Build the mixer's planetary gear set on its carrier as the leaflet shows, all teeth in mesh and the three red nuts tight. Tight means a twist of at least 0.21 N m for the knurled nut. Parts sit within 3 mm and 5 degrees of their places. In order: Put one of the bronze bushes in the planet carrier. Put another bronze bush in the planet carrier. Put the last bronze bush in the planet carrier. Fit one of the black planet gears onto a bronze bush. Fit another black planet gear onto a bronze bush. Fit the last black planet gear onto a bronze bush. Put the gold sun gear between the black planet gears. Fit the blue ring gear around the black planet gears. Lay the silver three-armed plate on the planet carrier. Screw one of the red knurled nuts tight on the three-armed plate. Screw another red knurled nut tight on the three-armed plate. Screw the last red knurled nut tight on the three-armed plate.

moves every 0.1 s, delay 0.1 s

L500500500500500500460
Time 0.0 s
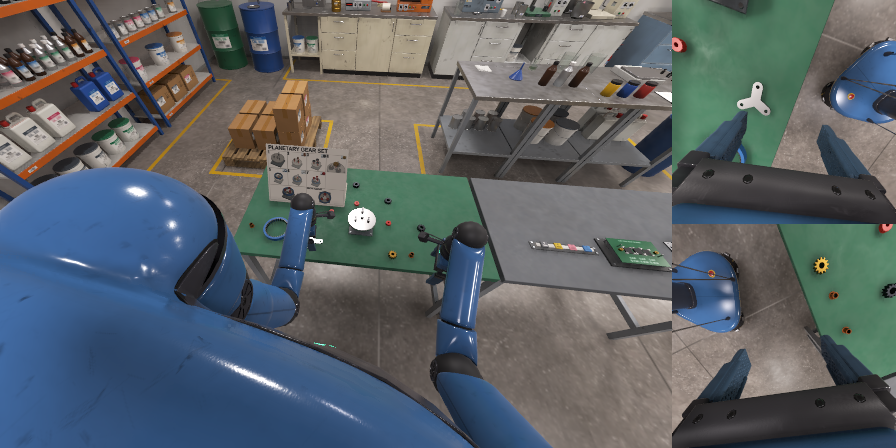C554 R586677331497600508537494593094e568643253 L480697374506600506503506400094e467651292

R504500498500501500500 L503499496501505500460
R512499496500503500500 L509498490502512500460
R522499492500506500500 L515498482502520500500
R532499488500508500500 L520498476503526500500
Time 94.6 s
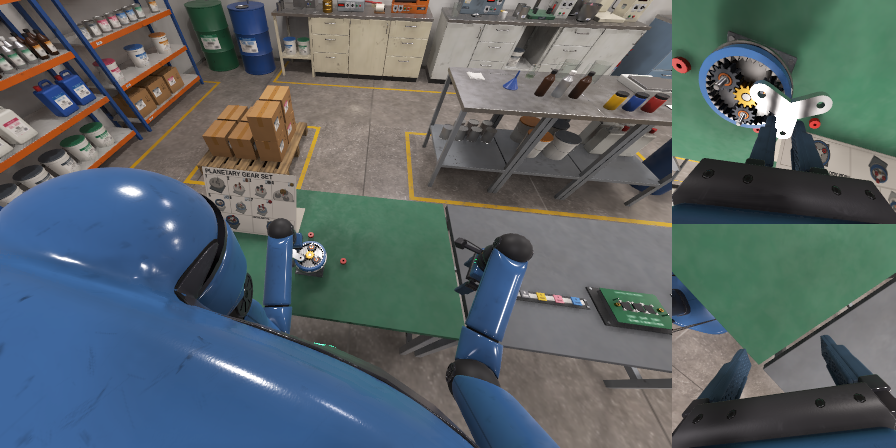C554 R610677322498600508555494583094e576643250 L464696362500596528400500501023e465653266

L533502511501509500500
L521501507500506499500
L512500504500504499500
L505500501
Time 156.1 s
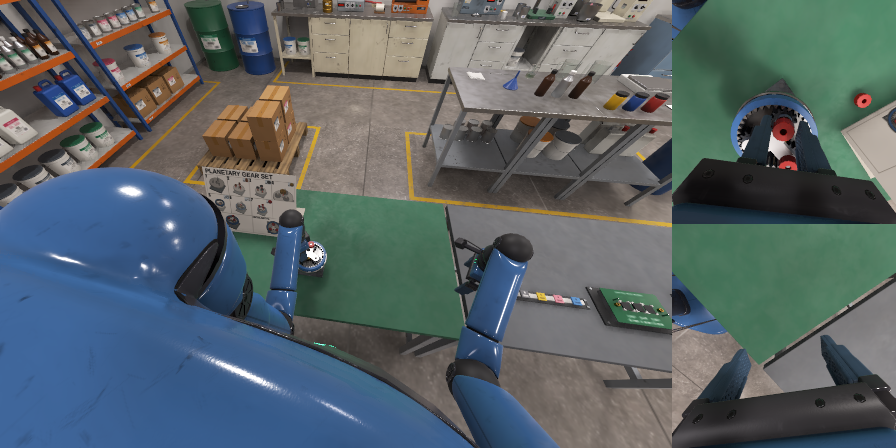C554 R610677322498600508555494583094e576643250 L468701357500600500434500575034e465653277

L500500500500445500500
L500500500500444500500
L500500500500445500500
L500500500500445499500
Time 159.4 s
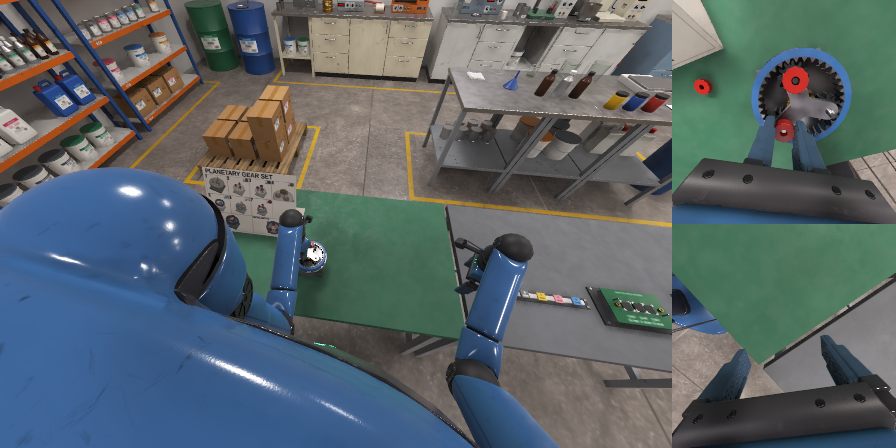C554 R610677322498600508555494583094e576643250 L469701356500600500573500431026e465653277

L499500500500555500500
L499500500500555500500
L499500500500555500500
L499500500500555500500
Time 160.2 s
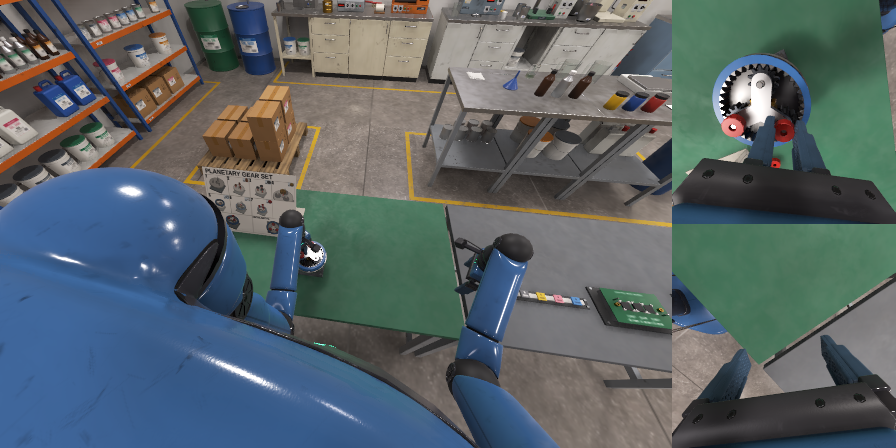C554 R610677322498600508555494583094e575643250 L468701356500600500424500435026e465653277

L499499501500555500500
L500499501500555500500
L500499501500555500500
L500499501500555500500
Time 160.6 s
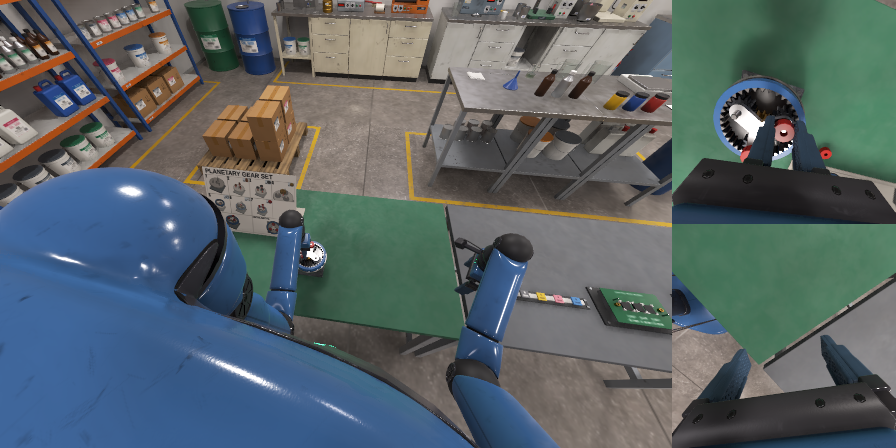C554 R610677322498600508555494583094e576643250 L468702356500600500401500512026e465653277

L500499501500556500500
L500499501500556500500
L501499501500555500500
L501499501500555500500
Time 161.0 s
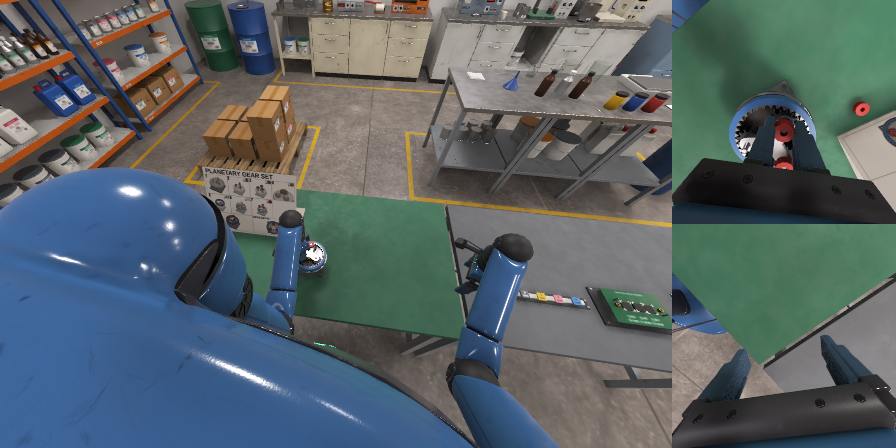C554 R610677322498600508555494583094e576643250 L468702356500600500443500582026e465653277

L501499501500555500500
L501499501500555500500
L501499500500555500500
L501499500500556500500
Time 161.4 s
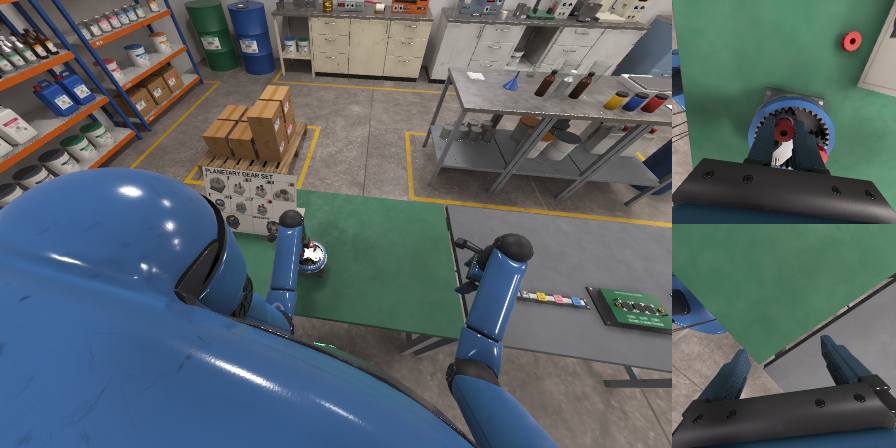C554 R610677322498600508555494583094e576643250 L468702356500600500522500597026e465653277

L501499500500556500500
L501499500500553500500
L501499500500541500500
L501499500500526500514
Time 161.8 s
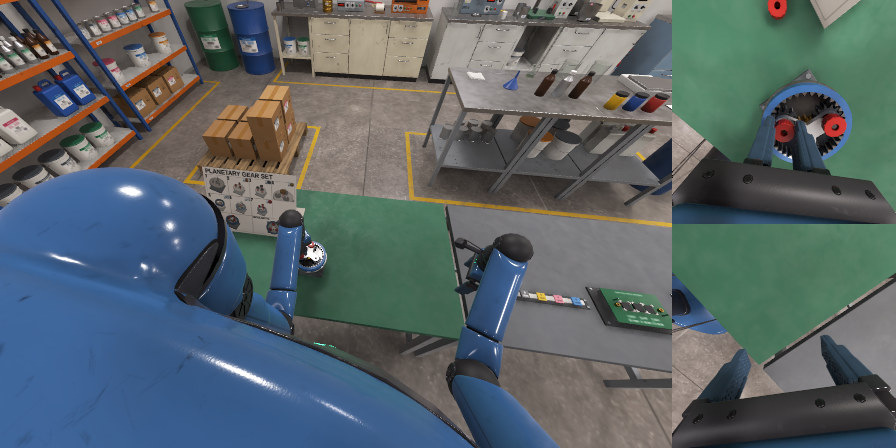C554 R610677322498600508555494583094e576643250 L468702357500600500587500549026e465653277

L500499499500513500508
hold
hold
L500499500500496500500
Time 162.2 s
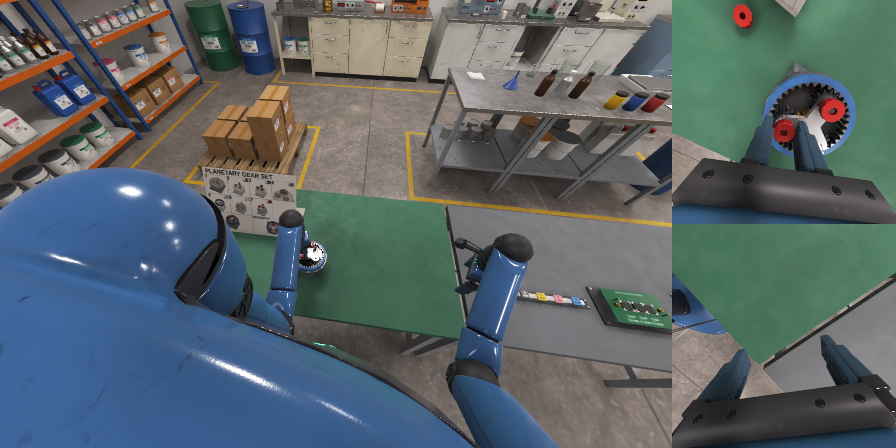C554 R610677322498600508555494583094e576643250 L468702356500600500596500526037e465653277

L500500500500477500500
L500500500500456500500
L500500500500447500500
L500500500500445500500
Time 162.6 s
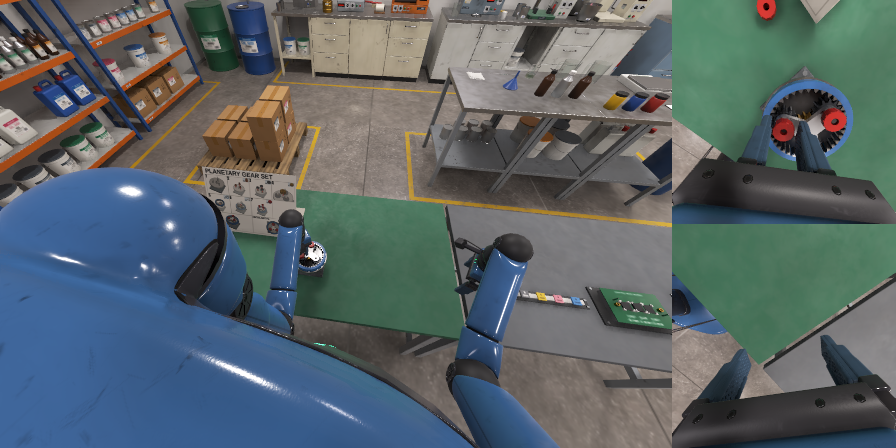C554 R610677322498600508555494583094e576643250 L468701357500600500582500557034e465653277

L500500500500445500500
L500499499500445500500
L500499499500445500500
L500500500500444500500
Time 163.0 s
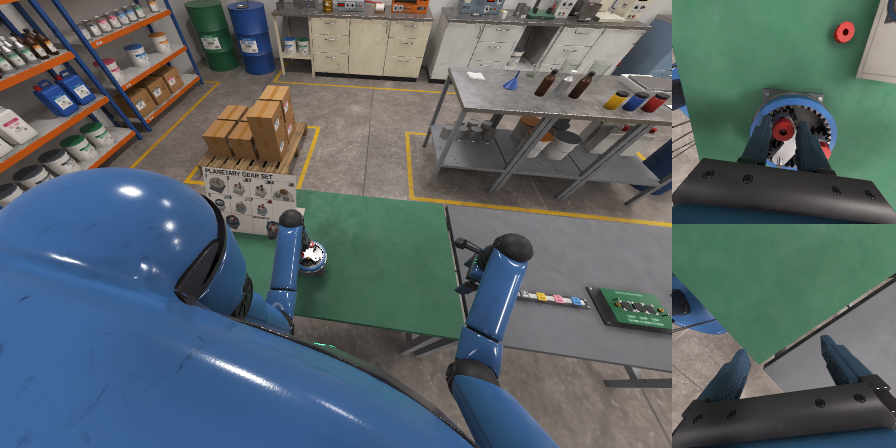C554 R610677322498600508555494583094e576643250 L468701357500600500512500599034e465653277

L500500500500445500500
L500500500500445500500
L500500500500445500500
L500500500500445500500
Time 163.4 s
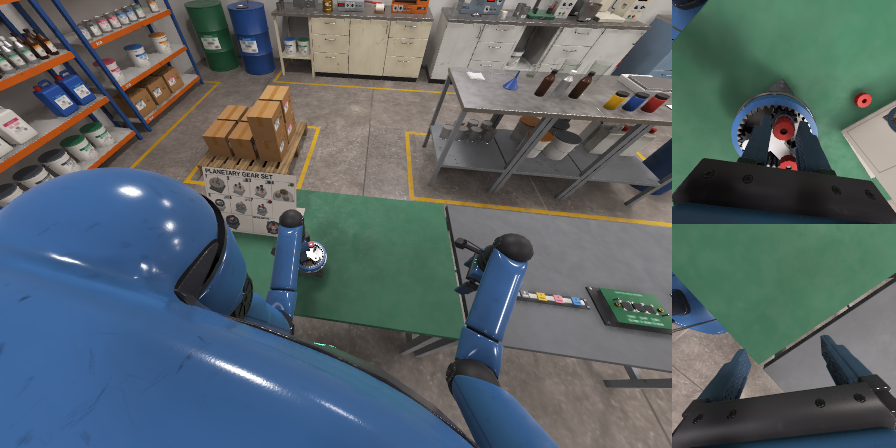C554 R610677322498600508555494583094e576643250 L468701357500600500435500576034e465653277

L500499500500445500500
L500499500500444500500
L500499500500445500500
L500500500500445500500
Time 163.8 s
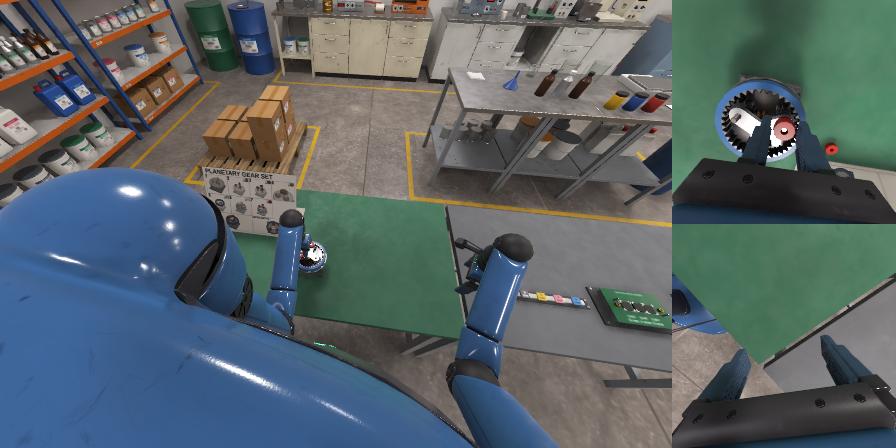C554 R610677322498600508555494583094e576643250 L468701357500600500400500502034e465653277

L500500500500445500500
L500500500501445500500
L499500500501444500500
L500500499500444500500
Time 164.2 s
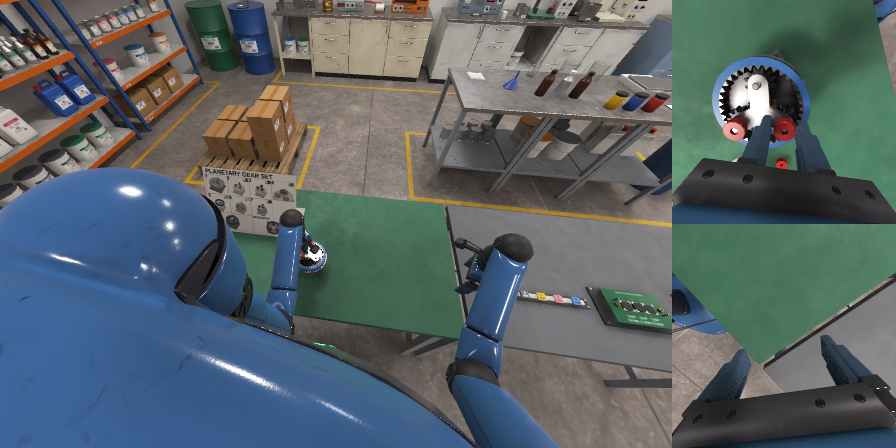C554 R610677322498600508555494583094e576643250 L469701357499600500432500427034e465653277

L500499499500445499500
L500499500500445500500
L500500500500445500500
L500500500500445500500
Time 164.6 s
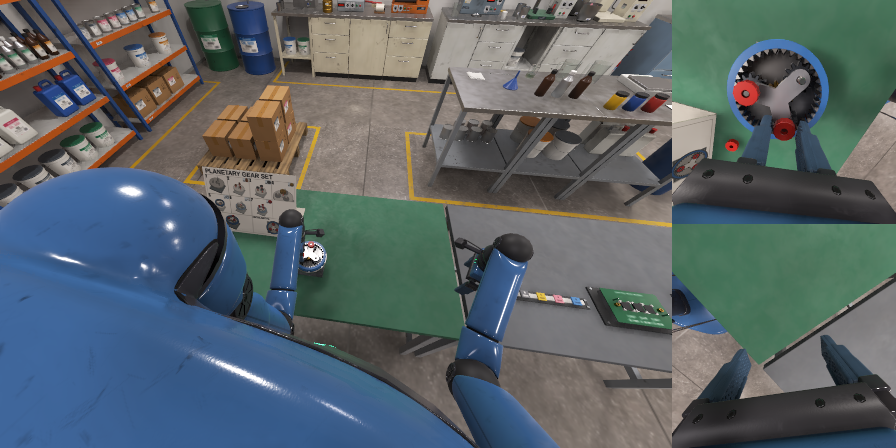C554 R610677322498600508555494583094e576643250 L468701356500600500509500400034e465653277

L500500500500445500500
L500500500500447500500
L500499500500457500500
L500499500500469500500
